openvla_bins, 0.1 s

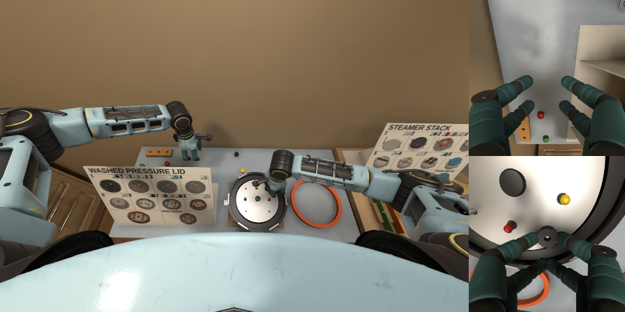R 161 129 662, 8 47 88, -30 -83 48, 19, tips 18 -17 130, 19 18 131, -19 4 126, -19 -6 126. L -170 -12 665, 0 49 87, -3 87 -49, 34, tips 18 25 131, 19 -25 131, -19 -25 131, -19 25 131. Base. Head 0 60. Camera 729, 0 -49 -87

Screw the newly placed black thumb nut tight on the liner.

127 130 127 129 147 162 10 128 118 132 128 142 136 128 137 134 128 120 133 128 128 128 128 128 128 77 128 128 128 128 128 128 128 128 128 128 128 128 128 128 128 128 128
